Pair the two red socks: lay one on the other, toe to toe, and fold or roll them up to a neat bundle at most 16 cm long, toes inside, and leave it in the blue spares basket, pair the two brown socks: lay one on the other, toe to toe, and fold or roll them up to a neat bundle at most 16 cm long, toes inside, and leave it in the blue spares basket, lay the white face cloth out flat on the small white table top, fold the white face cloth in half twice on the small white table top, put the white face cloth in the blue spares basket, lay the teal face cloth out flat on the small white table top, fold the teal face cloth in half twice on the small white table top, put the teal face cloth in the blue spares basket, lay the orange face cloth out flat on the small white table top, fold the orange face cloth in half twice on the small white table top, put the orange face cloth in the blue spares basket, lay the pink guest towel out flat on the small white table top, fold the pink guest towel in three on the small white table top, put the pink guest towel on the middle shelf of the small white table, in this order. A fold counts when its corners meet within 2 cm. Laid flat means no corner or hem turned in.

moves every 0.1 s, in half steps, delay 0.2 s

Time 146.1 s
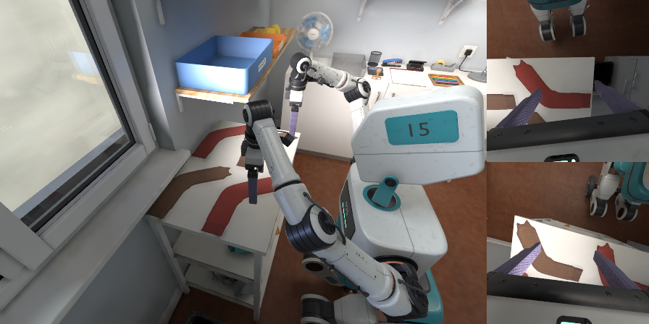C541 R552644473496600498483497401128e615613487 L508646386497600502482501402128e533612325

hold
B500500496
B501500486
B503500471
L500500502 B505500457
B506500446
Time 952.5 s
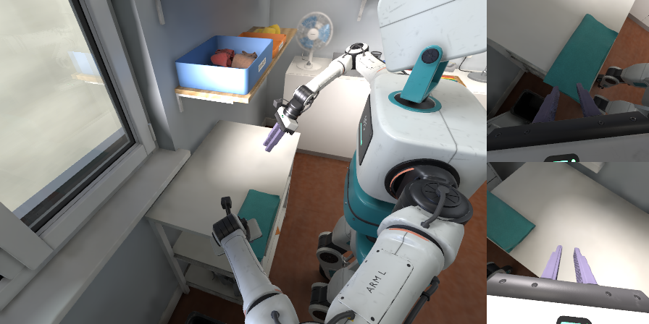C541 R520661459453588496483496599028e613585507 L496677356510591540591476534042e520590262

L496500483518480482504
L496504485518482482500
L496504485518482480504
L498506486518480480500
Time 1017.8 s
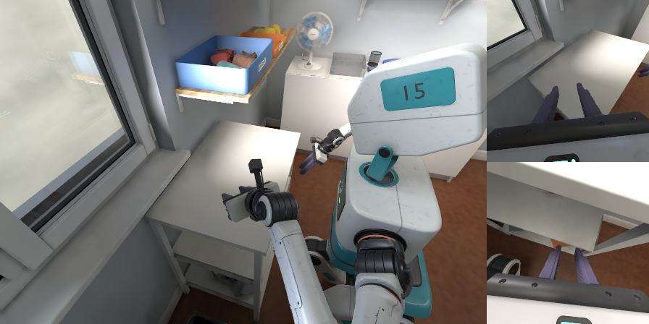C541 R572727490456589510514496599033e667625487 L490635371463565566587499550045e535617255

R500542500e500542500 L500544500e500542500
R500540500e500542500 L500540500e500542500
R500538500e500540498 L500538500e500540500
R500540500e500540500 L500540500e500542500
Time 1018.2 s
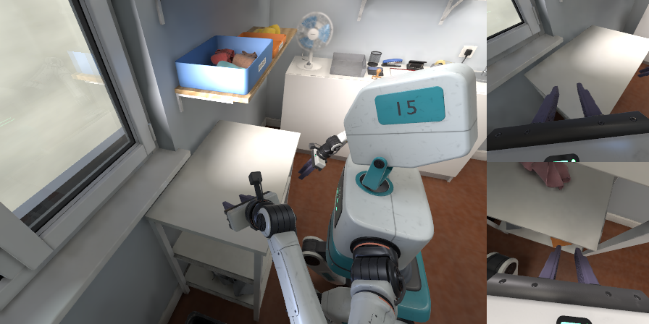C541 R572736490456589510514496599033e667635487 L490645371463565566587499550045e535626255

R500542500e500542500 L500542500e500542500
R500544500e500542500 L500542500e500542500
R500544500e500544500 L500544500e500544500
R500544500e500544500 L500544500e500544500
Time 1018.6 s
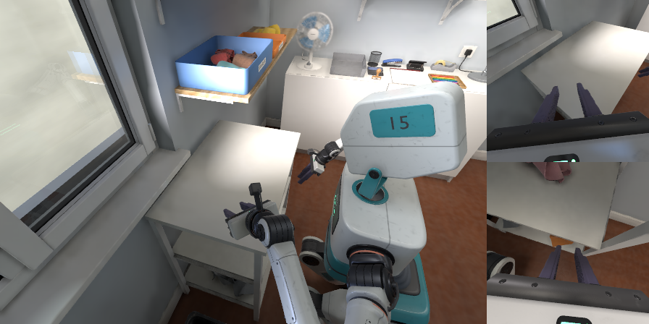C541 R572745490456589510514496599033e667644487 L490654371463565566587499550045e535635255

R500540500e502542498 L500542500e500542500
R500536500e502538496 L500536500e500538502
R500528500e503534494 L500528500e500534502
R500522500e502524496 L500522500e500526502
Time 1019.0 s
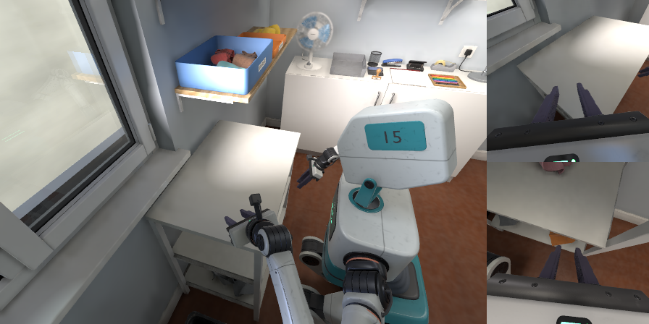C541 R572754490456589510514496599033e667653487 L490663371463565566587499550045e535645255

R500514500 L500514500e500516500
R500508500 L500508500
R500504500
hold
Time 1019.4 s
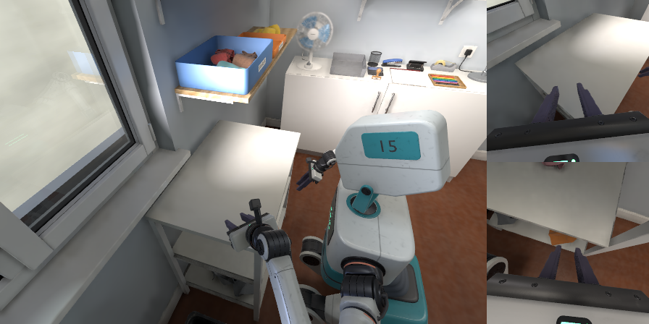C541 R572758490456589510514496599033e667659486 L490667371463565566587499550045e535651256

hold
R500504498500502500500
R505518492499504492500
R510536485498506484500
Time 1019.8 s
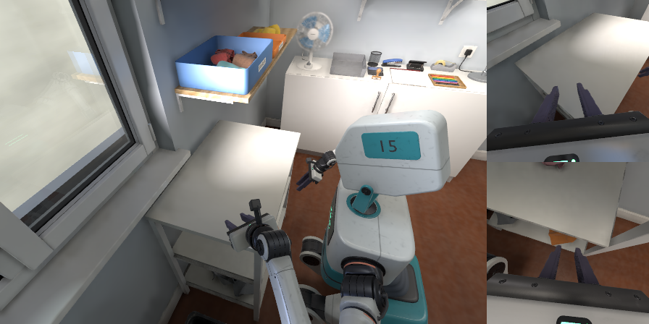C541 R572758490456589510514496599033e667659486 L490667371463565566587499550045e535651256

R514554479496508477500
R519566474497508475500
R519574472496508477500
R519576472496508479500
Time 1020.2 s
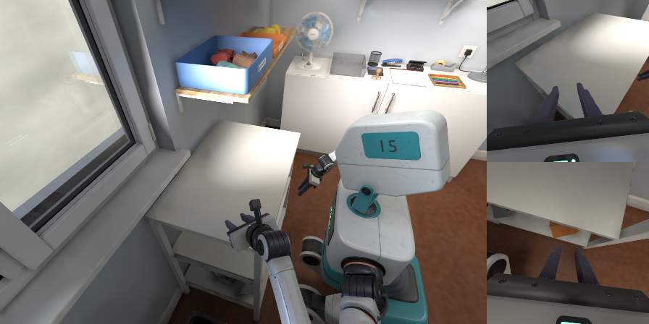C541 R574768487468594509518496598033e662664491 L490667371463565566587499550045e535651256

R517574476496506483500
R514572477497504488500
R512574477497504488500
R511574477497506490500
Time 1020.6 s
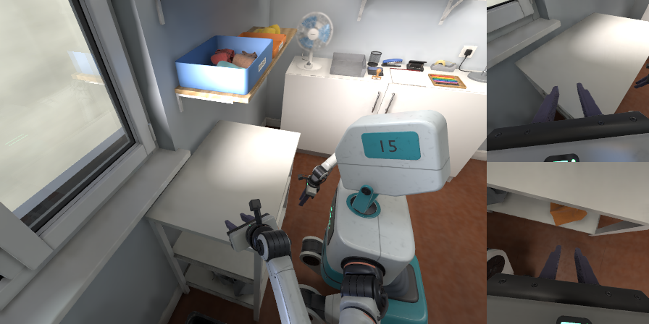C541 R578786480483598508523496597033e647676501 L490667371463565566587499550045e535651256

R509574477499504492500
R505574476499504494500
R500574478498504496500
R498572480
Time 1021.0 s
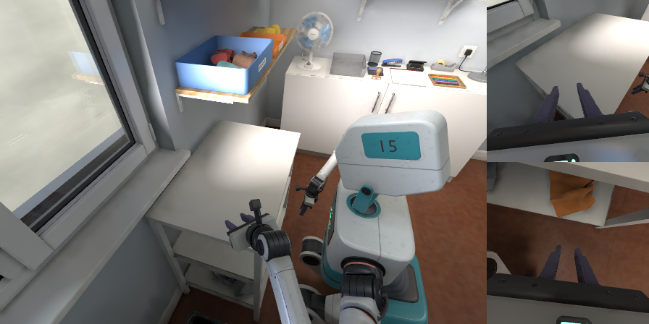C541 R580801476489599507526496597033e637684504 L490667371463565566587499550045e535651256

R494572481500504500500e450550497
R490572483500504502500
R486572484502502504500
R484570484502502504500
